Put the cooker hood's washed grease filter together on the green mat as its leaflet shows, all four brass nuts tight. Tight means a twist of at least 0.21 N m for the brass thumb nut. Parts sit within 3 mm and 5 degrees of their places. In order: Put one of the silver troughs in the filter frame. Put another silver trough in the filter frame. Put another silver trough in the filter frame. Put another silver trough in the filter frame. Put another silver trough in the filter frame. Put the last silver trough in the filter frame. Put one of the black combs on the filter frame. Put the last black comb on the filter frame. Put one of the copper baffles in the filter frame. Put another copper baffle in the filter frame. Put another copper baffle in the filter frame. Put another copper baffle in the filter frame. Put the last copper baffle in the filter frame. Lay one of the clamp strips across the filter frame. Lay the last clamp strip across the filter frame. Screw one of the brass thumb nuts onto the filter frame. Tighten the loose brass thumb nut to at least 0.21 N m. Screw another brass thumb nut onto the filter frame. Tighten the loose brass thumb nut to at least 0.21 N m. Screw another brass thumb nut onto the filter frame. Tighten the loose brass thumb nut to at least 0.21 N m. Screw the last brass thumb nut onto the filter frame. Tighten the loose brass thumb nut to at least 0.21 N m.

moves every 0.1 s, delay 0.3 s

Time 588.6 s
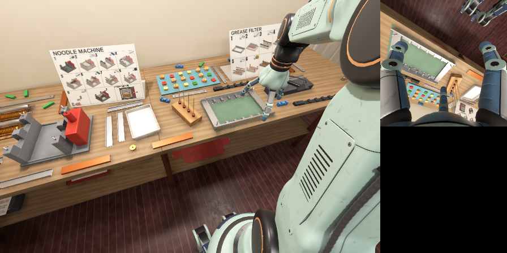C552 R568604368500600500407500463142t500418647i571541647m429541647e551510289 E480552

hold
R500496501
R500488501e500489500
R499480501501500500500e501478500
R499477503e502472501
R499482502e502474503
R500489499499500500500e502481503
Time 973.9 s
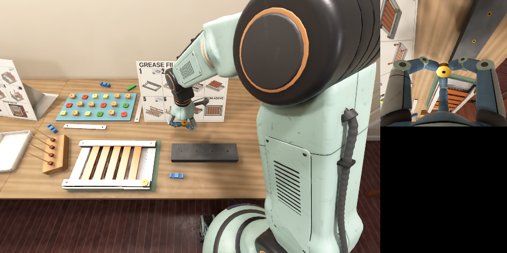C557 R490641346501600499487500401021t500481631i517509632m484509631e529520293 E500557

R446516482500471501500
R452516484500475501500
R466517489500481501500
R480516494500487501500
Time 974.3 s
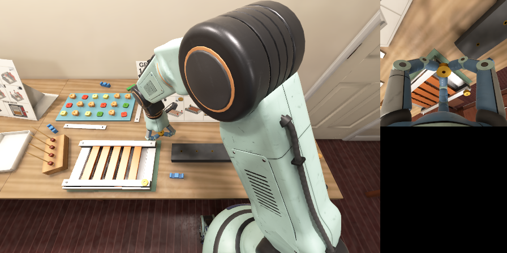C557 R466648338501600500533499406021t500481631i517509632m484509631e514527294 E500557

R490510498500493501500
R497504500
R500501500500500501500
hold
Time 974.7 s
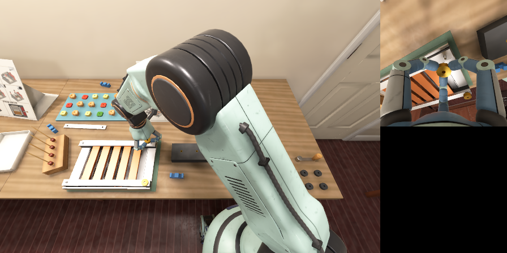C557 R453655333501600500556499417021t500481631i517509632m484509631e504534293 E500557

hold
R503502502
R505504503
R506506504
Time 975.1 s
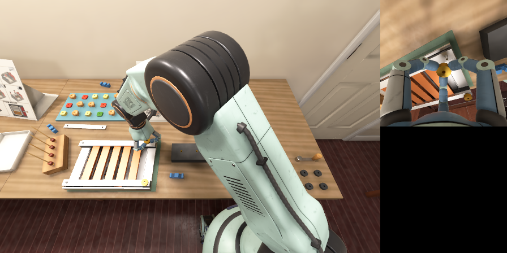C557 R452656333500600500557500418021t500481631i517509632m484509631e503534294 E500557

R506506504
R503504502
R501503500
R500503500
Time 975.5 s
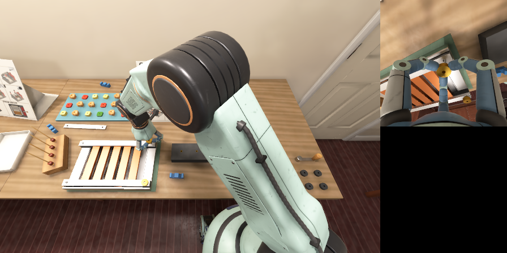C557 R454658334500600500556500417021t500481631i517509632m484509631e504535295 E500557

R500503500
R499504500
R500504500
R500502500
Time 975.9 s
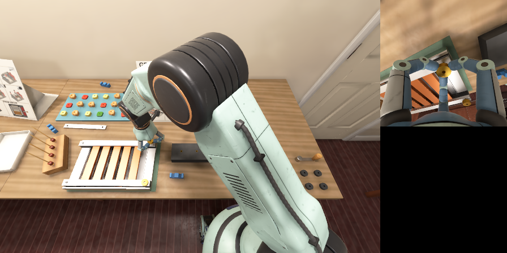C557 R455659335500600500556500417021t500481631i517509632m484509631e504536296 E500557

hold
hold
R500502500
R501504499500504500500i490495493
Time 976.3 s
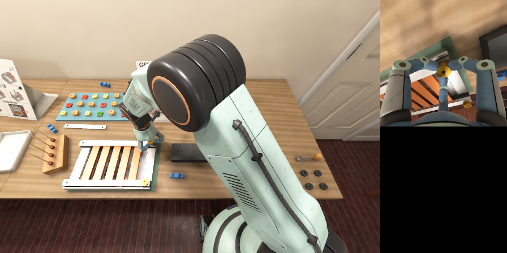C557 R455660335500600500556500417021t500481631i517509632m484509631e503536296 E500557

R501503499500523500500
R500501500500543500500
R500500500500552500500
R500500500500555500500
R500500500500553500500
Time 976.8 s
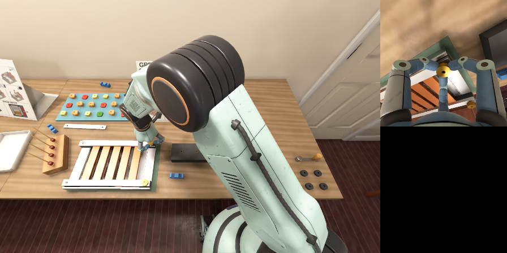C557 R455662334500600500543500410021t500481631i516509631m484509631e503537296 E500557

R500500499500555500500
R500500499500554500500
R500500499499555500500
R500500499499555500500
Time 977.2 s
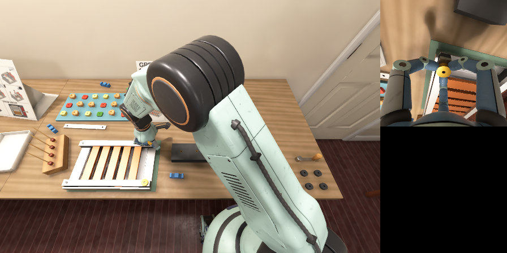C557 R455662335499600500466500406021t500481631i516509631m484509631e503537296 E500557

R500500500500554500500
R500500499500555499500
R500500499499555500500
R500500499500555500500
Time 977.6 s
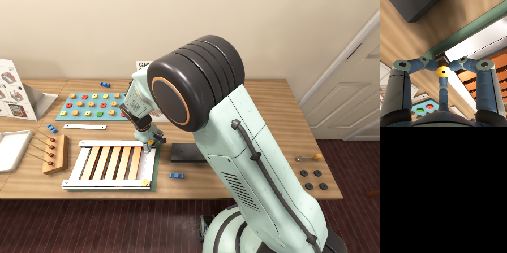C557 R455662334499600500408499460021t500481631i516509631m483509631e503537296 E500557

R500500499500554500500
R500500499500555500500
R500500500500554500500
R499500500500555500500
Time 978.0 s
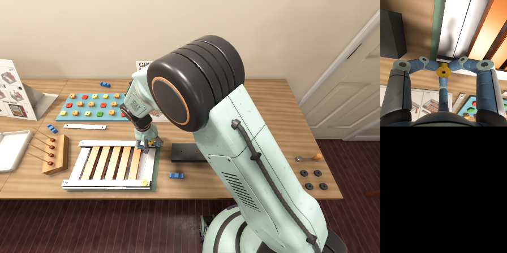C557 R455662334499600500408500540021t500481631i516509631m483509631e503537296 E500557

R499499500500555500500
R500499500500554500500
R500500500500554500500
R499500500500554500500
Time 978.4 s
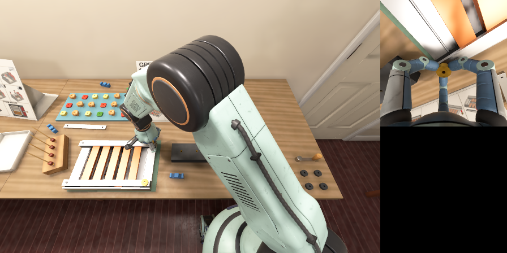C557 R455662334499600500458500591021t500481631i516509631m483509631e503537296 E500557

R499499500500555500500
R500499500500555500500
R500500500500555500500
R500500500500554500500
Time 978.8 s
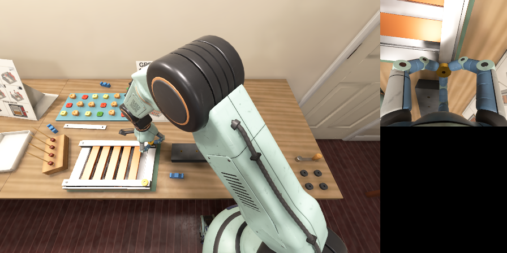C557 R455662334500600500546500589021t500481631i516509631m483509631e503537296 E500557

R500499500500554500500
R500499500500554500500
R500500500500551500500
R500499500500532500500
